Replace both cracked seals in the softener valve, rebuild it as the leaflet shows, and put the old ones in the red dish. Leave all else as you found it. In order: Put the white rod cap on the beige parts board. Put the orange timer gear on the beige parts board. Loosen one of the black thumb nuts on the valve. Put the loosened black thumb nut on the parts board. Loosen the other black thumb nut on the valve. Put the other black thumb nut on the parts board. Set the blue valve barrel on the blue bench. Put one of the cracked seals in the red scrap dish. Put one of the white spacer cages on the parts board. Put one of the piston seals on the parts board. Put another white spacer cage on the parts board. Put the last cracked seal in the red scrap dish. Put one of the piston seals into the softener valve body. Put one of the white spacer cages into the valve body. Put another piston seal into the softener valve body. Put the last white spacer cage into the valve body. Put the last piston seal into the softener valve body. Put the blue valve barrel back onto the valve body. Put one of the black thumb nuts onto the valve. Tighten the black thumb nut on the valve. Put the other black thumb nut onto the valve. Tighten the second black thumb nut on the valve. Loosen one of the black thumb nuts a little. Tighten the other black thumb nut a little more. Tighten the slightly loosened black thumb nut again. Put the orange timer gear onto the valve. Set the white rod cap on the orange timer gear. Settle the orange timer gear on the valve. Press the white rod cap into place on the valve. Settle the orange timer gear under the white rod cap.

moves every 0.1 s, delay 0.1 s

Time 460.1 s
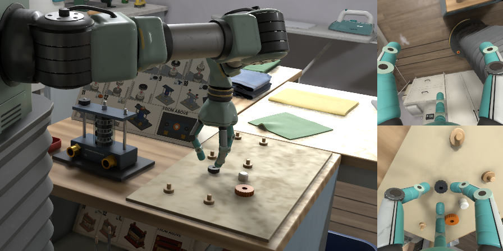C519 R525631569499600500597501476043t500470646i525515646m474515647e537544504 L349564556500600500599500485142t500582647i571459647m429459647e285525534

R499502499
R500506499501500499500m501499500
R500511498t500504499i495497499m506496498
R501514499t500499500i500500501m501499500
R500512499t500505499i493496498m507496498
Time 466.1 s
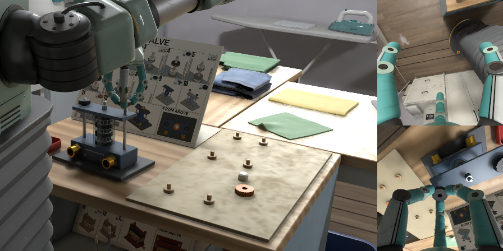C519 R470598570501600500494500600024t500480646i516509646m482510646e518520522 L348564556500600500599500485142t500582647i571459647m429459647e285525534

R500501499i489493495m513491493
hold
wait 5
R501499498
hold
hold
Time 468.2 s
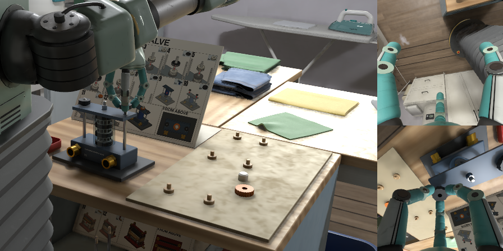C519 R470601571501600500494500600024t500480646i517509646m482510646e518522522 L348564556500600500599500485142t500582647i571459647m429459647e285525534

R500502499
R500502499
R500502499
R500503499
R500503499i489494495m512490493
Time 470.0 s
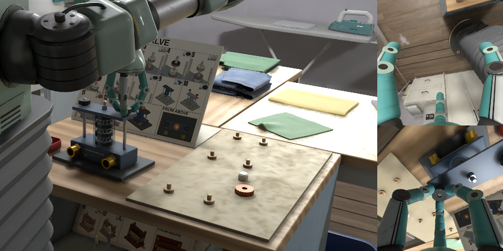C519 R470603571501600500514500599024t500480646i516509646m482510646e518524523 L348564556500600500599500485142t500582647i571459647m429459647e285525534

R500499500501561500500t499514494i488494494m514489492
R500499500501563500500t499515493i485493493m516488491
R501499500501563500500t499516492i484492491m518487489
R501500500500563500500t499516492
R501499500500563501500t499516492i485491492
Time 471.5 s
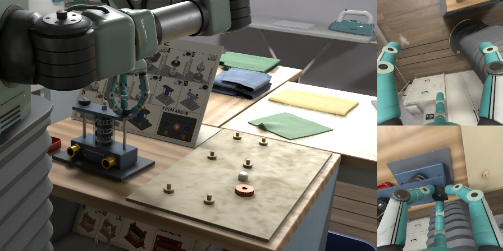C519 R471603570500600500517500402023t500480646i516509646m482510646e522535523 L348564556500600500599500485142t500582647i571459647m429459647e285525534

R500499499501563500500
R500499499500563500500e499508502
R500499499500564500500
R500499499500564500500
R499499499501564500500
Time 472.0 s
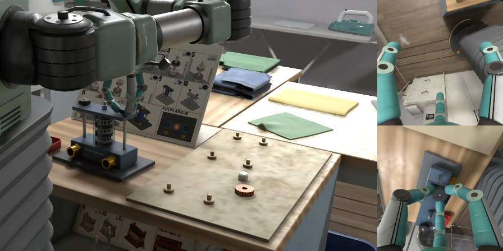C519 R470603570501600500421501439023t500480646i516509646m482510646e522540523 L348564556500600500599500485142t500582647i571459647m429459647e285525534

R500499499501563500500
R500499499501563500500
R500499499500563500500
R500499499500564501500
R500499499500564501500
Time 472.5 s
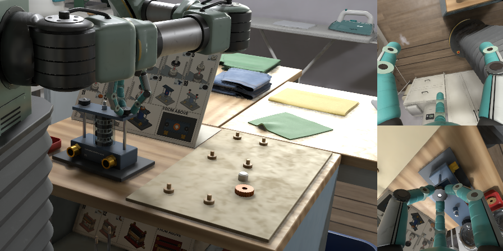C519 R470603570501600500405501532023t500480646i517509646m483510646e522546523 L348564556500600500599500485142t500582647i571459647m429459647e285525534

R500499500501562500500
R500499499501552500500
R500499499500540500500
R500499499500523500500
Rt499511496i491496496m513489493
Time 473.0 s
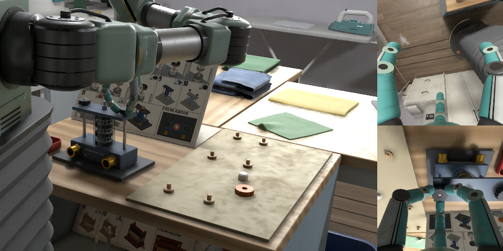C519 R470603570500600500459500591023t500480646i517509646m483510646e522551523 L348564556500600500599500485142t500582647i571459647m429459647e285525534

Rt499511496
Rt499512495
R500499499500500500500t499512495
Rt499509496i493497497m510492494
Rt500503499i497499499m504497498
Rt500499500i501500500m499500500
Rt500498500i502501500m498501500
Rt500497500i503502500m497501500
Rt500497500i503502500m497502500
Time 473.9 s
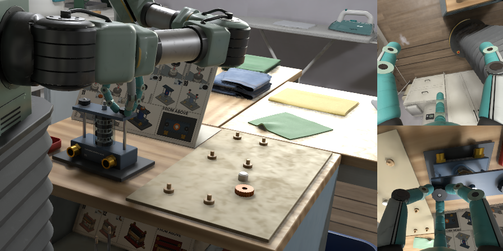C519 R470603571501600500463500593028t500477647i519510647m481511646e522551523 L348564556500600500599500485142t500582647i571459647m429459647e285525534

Rm498501500
R500499498i502502500m499501500
R500499498500498500500
R500499498500487500500
R500499499500473500500i501501500
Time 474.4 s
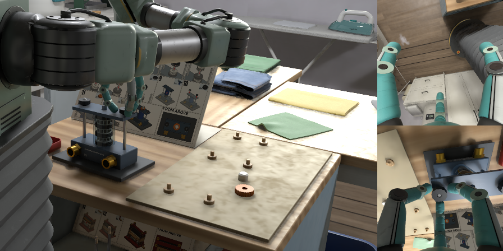C519 R470603570501600500461500592034t500475647i522512647m478512646e522551523 L348564556500600500599500485142t500582647i571459647m429459647e285525534

R500499499500456500500
R501498499500445500500m499500500
R501498499500438500500
R500498498500436500500
R500499498500436500500
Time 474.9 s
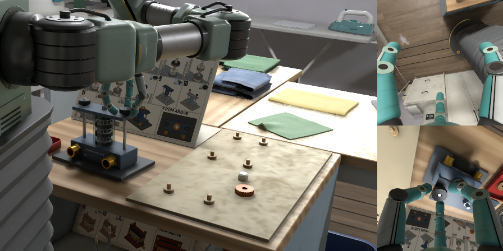C519 R470603571500600500409500541035t500475647i523513647m478512646e522545523 L348564556500600500599500485142t500582647i571459647m429459647e285525534

R500498499500436500500
R500499499500436500500
R500498500500436500500
R500498499500436500500
R500498499500435499500
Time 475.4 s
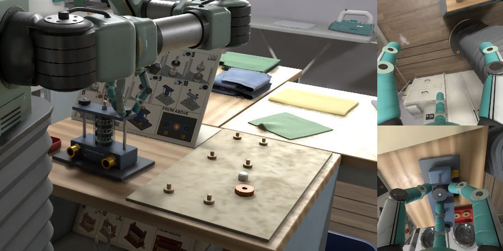C519 R470603571500600500416500445036t500475647i523513647m477512646e522540523 L348564556500600500599500485142t500582647i571459647m429459647e285525534

R500499499500435499500
R500499499500436500500
R501498499499436500500
R501499499500436500500
R501499499500436500500
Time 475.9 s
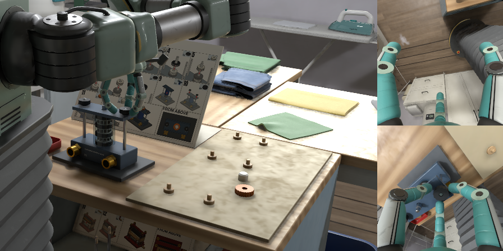C519 R470603571500600500501500400036t500475647i523513647m477512646e521535523 L348564556500600500599500485142t500582647i571459647m429459647e285525534

R500499498500436500500
R500498499500436500500
R500498499500435500500
R500499499500435500500
R500498499500436500500
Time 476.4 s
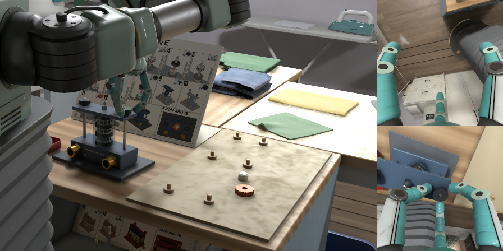C519 R470603571500600500585500447036t500475647i523513647m477512646e520531523 L348564556500600500599500485142t500582647i571459647m429459647e285525534

R500499498500436500500
R500498498500436500500
R501499498500436500500
R501498498500436500500
R501498499500436500500
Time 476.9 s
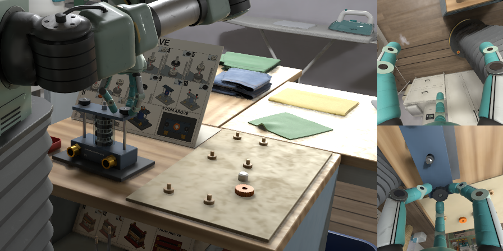C519 R470603571500600500590500543036t500475647i523513647m477512646e520527523 L348564556500600500599500485142t500582647i571459647m429459647e285525534

R500498499500435499500
R500499499500435499500
R500499499500437500500
R500499499499447500500
R501499499500460500500
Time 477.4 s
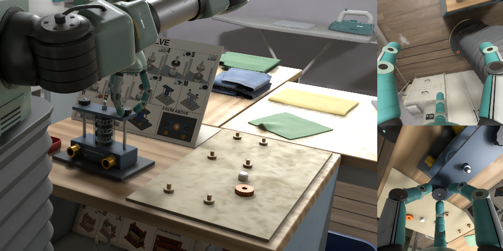C519 R470603571500600501522499598036t500475647i523513647m477512646e519525523 L348564556500600500599500485142t500582647i571459647m429459647e285525534

R500499499500476500500
hold
hold
hold
Rt500504500i496498500m503499500
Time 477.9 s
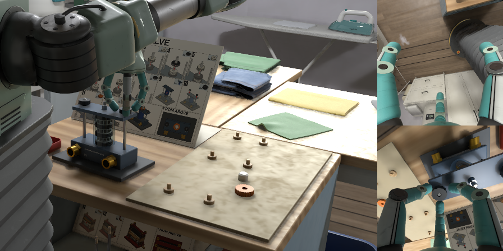C519 R470603571500600500484500599036t500475647i523513647m477512646e518524523 L348564556500600500599500485142t500582647i571459647m429459647e285525534

Rt500505500m504498500
Rt500505500i495498500m504498500
Rt500500499i495497500m504498500
Rt500499500i495497500m504498500
Rt500504499i497498499m503499499
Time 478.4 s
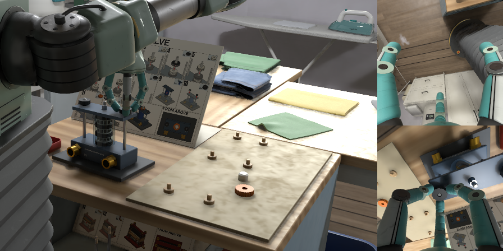C519 R470603571500600500485500599027t500477647i518510647m482510647e518524523 L348564556500600500599500485142t500582647i571459647m429459647e285525534

Rt500511496i490495494m509495495
R501499498t500516493i484491490m516491491
R501499498500502500500t500517493i482489489m518490490
R501498499500513500500e498498503
R500498499500528500500t500515493
R500498499500544500500i481490489m517489490
R500499499501555500500
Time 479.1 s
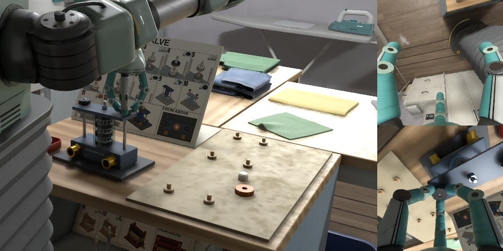C519 R470603571500600500514500599024t500480646i517509646m483510646e518524523 L348564556500600500599500485142t500582647i571459647m429459647e285525534

R500498499501562500500
R500498499501564500500
R500498499500565500500
R500498499500564500500
R500499499500564500500
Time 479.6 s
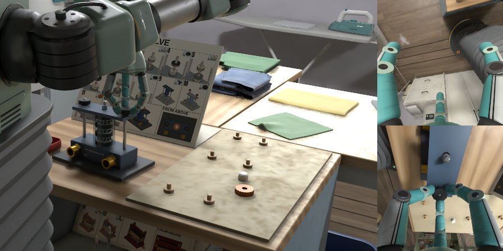C519 R470603571500600500590500544023t500480646i517510646m483510646e519527523 L348564556500600500599500485142t500582647i571459647m429459647e285525534

R500498499501564500500
R500498499501565500500
R500498499501565500500
R500499499501565500500
R499499499500564500500
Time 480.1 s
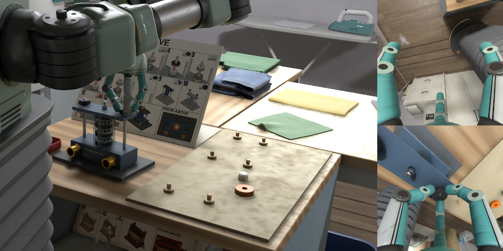C519 R470603571500600500585500448023t500480646i517510646m482510646e521531523 L348564556500600500599500485142t500582647i571459647m429459647e285525534

R499499499500564500500
R500498499500564500500
R500498499501564500500
R500498499501564500500
R500498499501565500500
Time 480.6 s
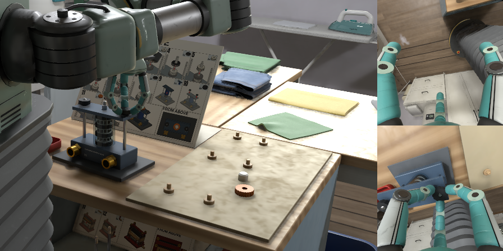C519 R470603571500600500502500400023t500481646i517510646m483510646e522535523 L348564556500600500599500485142t500582647i571459647m429459647e285525534

R500498500500565500500e499508502
R500499500500565500500
R500499500500564500500
R500498500501564500500
R500498500501564500500t500513494i480491489m517488490
